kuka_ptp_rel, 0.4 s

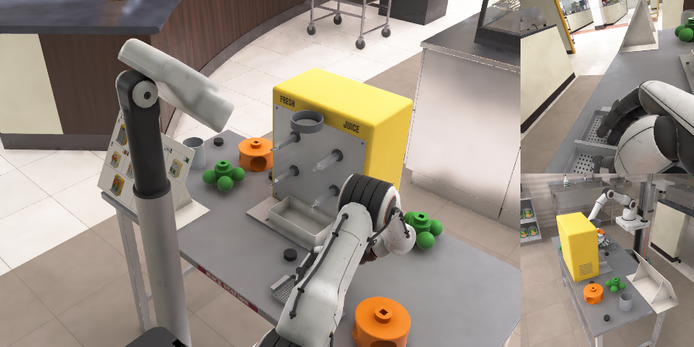R joints -12 56 86 16 96 -117, 448 257 31, -72 -1 -70, -1 100 0, 26, tips 21 42 176, 34 90 178, 9 90 177, -14 57 94, -31 56 84. Torso joints 505. Base. Camera -381 -370 1135, 59 58 -56, 69 -72 -1

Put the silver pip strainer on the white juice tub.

PTP_REL {A1 -0.03, A2 0.09, A3 -0.03, A4 0.05, A5 -0.06, A6 0.00}
GRIP(17.8)
SET_thumb({thumb_x 0.3, thumb_y 5.0, thumb_z -0.3})
SET_index({index_x 0.3, index_y -5.0, index_z 0.0})
SET_middle({middle_x 0.3, middle_y -4.7, middle_z 0.3})
